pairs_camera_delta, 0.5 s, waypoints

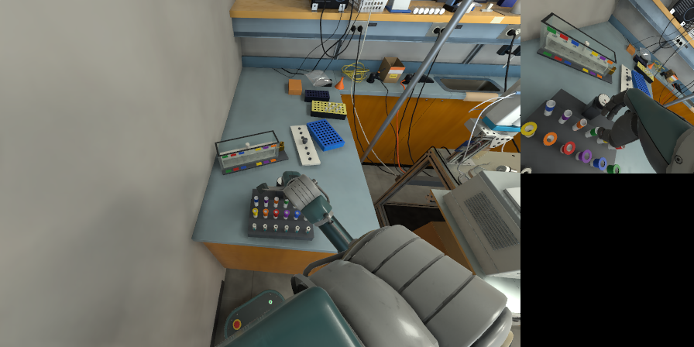R 95 69 698, -1 56 83, 7 -83 56, 21, tips 15 28 125, 23 65 125, 6 64 125, -10 40 66, -22 39 60. Base. Head -29 54. Camera 742, 0 -59 -81

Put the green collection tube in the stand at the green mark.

position x=+7 y=+17 z=+3 rotation rx=+0.0 ry=+0.0 rz=-0.2 grip=-1 thumb thumb_x=+0 thumb_y=+0 thumb_z=+0 index index_x=+0 index_y=+0 index_z=+0 middle middle_x=+0 middle_y=+0 middle_z=+0 ring ring_x=+0 ring_y=+0 ring_z=-1 little little_x=+0 little_y=+0 little_z=+0 | base forward=+0 left=+0 turn_left=+0.0
